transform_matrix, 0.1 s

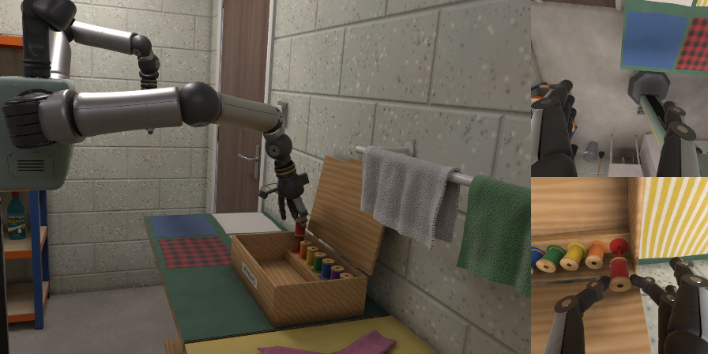R 752 -158 142, 35 0 -94, 1 100 0, 26, tips 0 -22 145, 23 78 145, 0 22 146, -23 78 145. L 374 423 341, 0 0 -100, 0 -100 0, 126, tips 0 76 145, 23 -74 147, 0 -74 147, -23 -74 147. Base. Camera 205 -1332 527, 34 92 -20, 94 -33 6
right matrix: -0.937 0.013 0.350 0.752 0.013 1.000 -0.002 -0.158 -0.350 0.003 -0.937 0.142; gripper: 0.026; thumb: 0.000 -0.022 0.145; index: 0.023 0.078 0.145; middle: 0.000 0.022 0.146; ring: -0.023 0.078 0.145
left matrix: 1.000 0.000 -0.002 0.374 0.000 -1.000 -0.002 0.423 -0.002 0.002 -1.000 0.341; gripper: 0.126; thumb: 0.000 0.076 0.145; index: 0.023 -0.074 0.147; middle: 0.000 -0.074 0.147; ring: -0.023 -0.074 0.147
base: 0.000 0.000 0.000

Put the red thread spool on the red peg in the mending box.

right matrix: -0.937 0.013 0.350 0.752 0.014 1.000 -0.001 -0.157 -0.350 0.004 -0.937 0.138; gripper: 0.012; thumb: 0.000 -0.015 0.142; middle: 0.000 0.010 0.143
left matrix: 1.000 0.001 -0.001 0.375 0.001 -1.000 -0.001 0.423 -0.001 0.001 -1.000 0.341
